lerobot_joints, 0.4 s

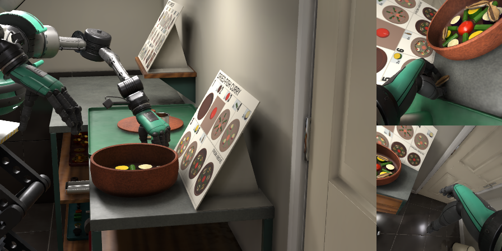R joints 73 128 -51 136 103 -55 17, 340 -400 247, 1 0 -100, 100 0 1, 96, tips 15 -12 123, 21 106 124, 4 106 125, -13 107 122, -28 104 102. L joints 88 55 -101 116 54 -43 32, 480 103 16, 5 4 -100, -75 66 -1, 20, tips 15 -23 125, 15 -71 126, 6 -44 74, -10 -40 66, -21 -39 59. Torso joints 238. Base. Camera 736 -1566 582, -9 96 -27, 100 9 0
{"right_j1.pos": 72.7, "right_j2.pos": 127.9, "right_j3.pos": -51.4, "right_j4.pos": 136.1, "right_j5.pos": 103.4, "right_j6.pos": -55.3, "right_j7.pos": 16.8, "right_grip.pos": 100, "right_thumb_x.pos": 15.0, "right_thumb_y.pos": -12.1, "right_thumb_z.pos": 123.1, "right_index_x.pos": 21.1, "right_index_y.pos": 105.7, "right_index_z.pos": 124.2, "right_middle_x.pos": 4.0, "right_middle_y.pos": 106.3, "right_middle_z.pos": 125.3, "right_ring_x.pos": -12.5, "right_ring_y.pos": 106.7, "right_ring_z.pos": 121.6, "right_little_x.pos": -28.1, "right_little_y.pos": 104.4, "right_little_z.pos": 102.2, "left_j1.pos": 87.8, "left_j2.pos": 55.3, "left_j3.pos": -100.8, "left_j4.pos": 116.2, "left_j5.pos": 53.6, "left_j6.pos": -43.5, "left_j7.pos": 32.4, "left_grip.pos": 21, "left_thumb_x.pos": 15.1, "left_thumb_y.pos": -22.7, "left_thumb_z.pos": 124.7, "left_index_x.pos": 15.3, "left_index_y.pos": -71.1, "left_index_z.pos": 125.5, "left_middle_x.pos": 6.3, "left_middle_y.pos": -43.9, "left_middle_z.pos": 74.2, "left_ring_x.pos": -9.6, "left_ring_y.pos": -40.0, "left_ring_z.pos": 65.7, "left_little_x.pos": -21.4, "left_little_y.pos": -39.1, "left_little_z.pos": 59.3, "t1.pos": 238.5, "forward.pos": 0.0, "left.pos": 0.0, "turn_left.pos": 0.0}

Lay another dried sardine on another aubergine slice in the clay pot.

{"right_j1.pos": 72.6, "right_j2.pos": 127.7, "right_j3.pos": -51.3, "right_j4.pos": 136.0, "right_j5.pos": 103.4, "right_j6.pos": -55.3, "right_j7.pos": 16.9, "right_grip.pos": 100, "right_thumb_x.pos": 14.9, "right_thumb_y.pos": -12.0, "right_thumb_z.pos": 123.1, "right_index_x.pos": 21.1, "right_index_y.pos": 105.6, "right_index_z.pos": 124.3, "right_middle_x.pos": 3.9, "right_middle_y.pos": 106.3, "right_middle_z.pos": 125.3, "right_ring_x.pos": -12.6, "right_ring_y.pos": 106.7, "right_ring_z.pos": 121.6, "right_little_x.pos": -28.2, "right_little_y.pos": 104.3, "right_little_z.pos": 102.2, "left_j1.pos": 87.6, "left_j2.pos": 55.2, "left_j3.pos": -100.9, "left_j4.pos": 115.8, "left_j5.pos": 53.3, "left_j6.pos": -43.1, "left_j7.pos": 32.4, "left_grip.pos": 14, "left_thumb_x.pos": 15.3, "left_thumb_y.pos": -28.3, "left_thumb_z.pos": 124.7, "left_index_x.pos": 15.3, "left_index_y.pos": -67.1, "left_index_z.pos": 125.5, "left_middle_x.pos": 6.2, "left_middle_y.pos": -43.8, "left_middle_z.pos": 74.2, "left_ring_x.pos": -9.6, "left_ring_y.pos": -40.0, "left_ring_z.pos": 65.8, "left_little_x.pos": -21.2, "left_little_y.pos": -38.9, "left_little_z.pos": 59.3, "t1.pos": 238.5, "forward.pos": 0.0, "left.pos": 0.0, "turn_left.pos": 0.0}
